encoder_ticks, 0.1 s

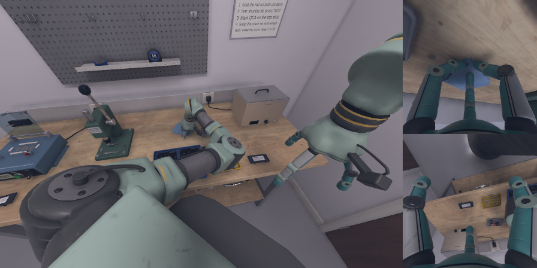R joints 106 24 -79 117 -111 122 143, 378 -64 297, 0 0 -100, 0 100 0, 142, tips 0 -82 147, 71 41 147, -71 41 147. L joints 63 -19 75 90 -42 -91 -22, 515 447 18, 6 32 -94, -95 -28 -16, 19, tips 0 17 146, 15 -10 146, -15 -9 147. Torso joints 458. Camera 93 45 595, 58 39 -72, 56 -83 0
3252,2321,1150,3374,780,3441,3679,142,0,-82,147,71,41,147,-71,41,147,2769,1834,2902,3072,1573,1012,1800,19,0,17,146,15,-10,146,-15,-9,147,458

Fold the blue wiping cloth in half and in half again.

3252,2321,1150,3374,781,3441,3679,142,0,-82,147,71,41,147,-71,41,147,2786,1834,2917,3030,1507,1022,1949,5,0,10,143,5,-3,141,-4,-2,140,458
